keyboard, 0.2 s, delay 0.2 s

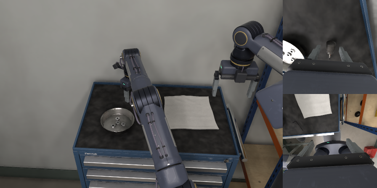R 318 596 730, 0 100 0, 100 0 -6, 110. L -41 848 1013, 0 100 -1, 61 0 79, 64. Camera 891, 0 64 77, 100 -1 0

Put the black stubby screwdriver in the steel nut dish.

L> f1
